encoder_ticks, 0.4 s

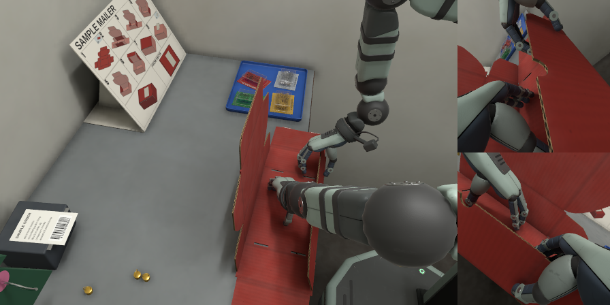R joints 106 -8 -2 122 -25 55 0, 404 -97 792, 0 34 -94, 100 0 0, 42, tips 12 13 104, 17 68 106, 4 68 105, -11 68 102. L joints 91 19 40 93 0 6 -94, 475 14 775, 12 -2 -99, -30 95 -6, 81, tips 12 7 102, 18 -89 104, 3 -90 105, -10 -90 102. Torso joints 756. Base. Camera 507 538 1504, 13 -67 -73, -98 -21 2
3249,1958,2026,3437,1759,2672,2045,42,12,13,104,17,68,106,4,68,105,-11,68,102,3081,2262,2508,3104,2050,2119,974,81,12,7,102,18,-89,104,3,-90,105,-10,-90,102,756,0,0,2048

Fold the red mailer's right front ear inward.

3303,1947,2181,3501,2032,2710,2245,44,13,11,104,17,68,106,4,68,105,-11,67,102,3076,2236,2508,3085,2084,2121,998,81,16,6,102,18,-90,104,4,-89,105,-10,-90,102,756,0,0,2048
